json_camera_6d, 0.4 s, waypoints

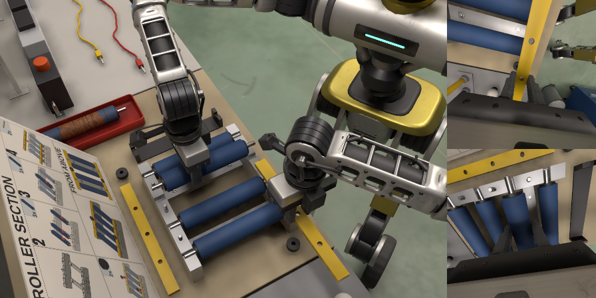R -66 44 901, 5 61 79, -46 -69 56, 39. L 138 116 815, 5 61 79, 89 -39 24, 24. Camera 842, -5 -61 -79
{"right": {"position": [-0.066, 0.044, 0.901], "rotation": [-0.886, 0.392, -0.245, -0.460, -0.692, 0.556], "gripper": 0.039}, "left": {"position": [0.138, 0.116, 0.815], "rotation": [-0.460, -0.690, 0.559, 0.886, -0.395, 0.242], "gripper": 0.024}}

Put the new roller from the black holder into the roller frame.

{"right": {"position": [-0.065, 0.055, 0.915], "rotation": [-0.881, 0.402, -0.249, -0.470, -0.684, 0.558], "gripper": 0.029}, "left": {"position": [0.138, 0.115, 0.815], "rotation": [-0.469, -0.688, 0.554, 0.882, -0.398, 0.252], "gripper": 0.014}}
